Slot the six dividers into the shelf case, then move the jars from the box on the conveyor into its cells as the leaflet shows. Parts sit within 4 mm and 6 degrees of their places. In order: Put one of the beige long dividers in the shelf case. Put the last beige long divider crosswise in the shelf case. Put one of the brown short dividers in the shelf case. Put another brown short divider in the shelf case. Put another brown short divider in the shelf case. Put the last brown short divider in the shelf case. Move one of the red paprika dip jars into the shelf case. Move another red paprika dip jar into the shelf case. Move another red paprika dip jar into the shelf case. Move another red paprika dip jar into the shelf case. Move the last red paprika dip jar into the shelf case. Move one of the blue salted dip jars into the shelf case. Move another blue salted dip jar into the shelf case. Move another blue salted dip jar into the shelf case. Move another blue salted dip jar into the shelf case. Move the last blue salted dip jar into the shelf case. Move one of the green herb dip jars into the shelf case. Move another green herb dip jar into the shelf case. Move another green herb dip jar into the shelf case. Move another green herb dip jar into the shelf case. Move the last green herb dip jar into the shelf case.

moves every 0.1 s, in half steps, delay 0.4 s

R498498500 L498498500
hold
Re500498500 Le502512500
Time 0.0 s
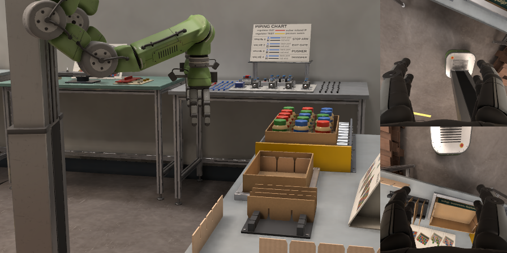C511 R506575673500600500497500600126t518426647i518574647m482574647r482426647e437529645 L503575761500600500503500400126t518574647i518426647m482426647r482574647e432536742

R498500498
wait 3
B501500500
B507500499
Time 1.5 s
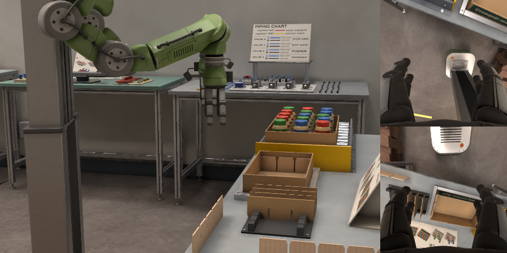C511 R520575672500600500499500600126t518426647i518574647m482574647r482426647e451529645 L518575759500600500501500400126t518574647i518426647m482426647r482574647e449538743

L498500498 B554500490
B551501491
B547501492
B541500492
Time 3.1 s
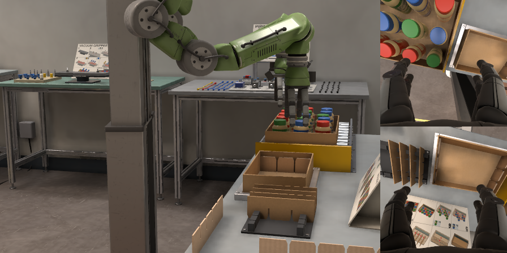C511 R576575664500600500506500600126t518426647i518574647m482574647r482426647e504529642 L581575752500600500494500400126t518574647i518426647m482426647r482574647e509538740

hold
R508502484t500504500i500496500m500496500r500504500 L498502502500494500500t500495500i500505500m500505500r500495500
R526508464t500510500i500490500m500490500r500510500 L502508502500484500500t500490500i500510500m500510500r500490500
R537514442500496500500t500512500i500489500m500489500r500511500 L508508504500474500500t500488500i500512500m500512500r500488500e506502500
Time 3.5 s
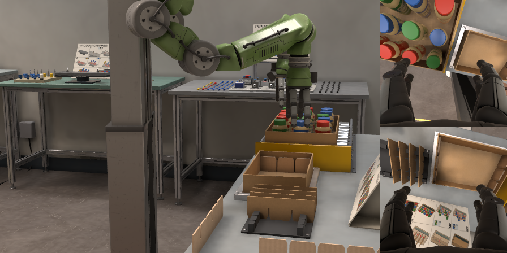C511 R577575664500600500506500600126t518426647i518574647m482574647r482426647e505529642 L582575752500600500494500400126t518574647i518426647m482426647r482574647e510538740

R539518423500492500500t500510500i500489500m500489500r500511500 L512504506500468500500t500490500i500511500m500511500r500489500
R533522408500484500500t500507500i500489500m500489500r500511500 L510504506500464500500t500493500i500511500m500511500r500489500
R525522404500478498500t500505500i500489500m500489500r500511500 L506504506500462500500t500495500i500511500m500511500r500489500
R513520402498474498500t500505500i500489500m500489500r500511500 L506502508500462500500t500495500i500511500m500511500r500489500
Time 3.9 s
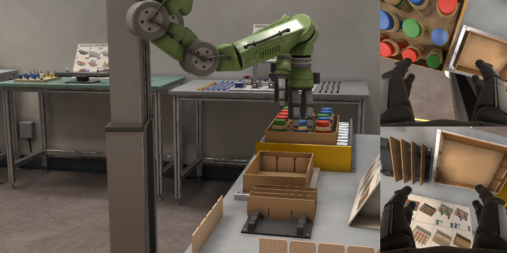C511 R579576660500600500506500600122t518431647i518569647m482569647r482431647e507529643 L582576752500600500500500400121t518569647i518431647m482431647r482569647e510538740

R503520402498474498500t500506500i500489500m500489500r500511500 L506500508500464498500t500494500i500511500m500511500r500489500
R499518402498474498500t500507500i500489500m500489500r500511500 L506500508500468498500t500493500i500511500m500511500r500489500
R493520400498474500500t500508500i500489500m500489500r500511500 L506496506500470500500t500492500i500511500m500511500r500489500
R487520400498474500500t500509500i500489500m500489500r500511500 L506498506500466500500t500491500i500512500m500512500r500488500
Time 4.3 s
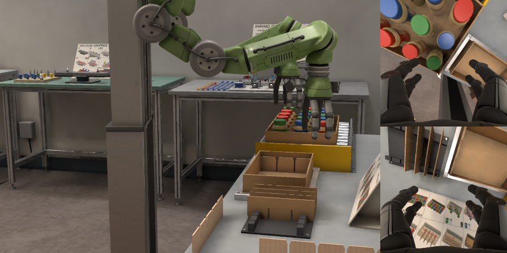C511 R587580642499600501495499600096t518443647i518555647m482555647r482445647e511529641 L584577753499600500526500403096t518557647i518446647m482446647r482554647e513539741

R481520402498474498500t500509500i500488500m500488500r500512500 L508502508502464500500t500491500i500511500m500511500r500489500
R475520404498474498500t500509500i500488500m500488500r500512500 L508504508500464500500t500491500i500505500m500505500r500495500
R467522406496474500500t500509500i500487500m500487500r500513500e502494482 L508502510500462500500t500490500i500504500m500504500r500496500
R461520407496474500500t500512499i500494499m500494499r500506499 L506502510500462500500t500496500
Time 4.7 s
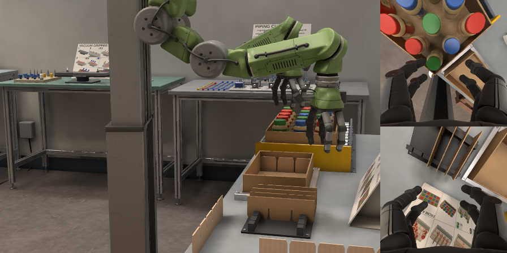C511 R587585620499600501475499597075t518451647i518542647m482542647r482458647e513529638 L586577755500600499550499413075t518549647i518459647m482459647r482541647e515540741

R457520409498474500500t500512499i500494499m500494499r500506499 L506504510500462500500t500494498i500513497m500513497r500487497
R449520415498474500500t500512500 L506504510500464500500t500497500i500501500m500501500r500499500
R443520419498474500500t500504499i500490498m500490498r500510498 L508504510500464500500t500496499i500503499m500503499r500497499
R433520427498474500500t500501500i500499500m500499500r500501500 L508502510500462500500t500497501i500495501m500495501r500505501
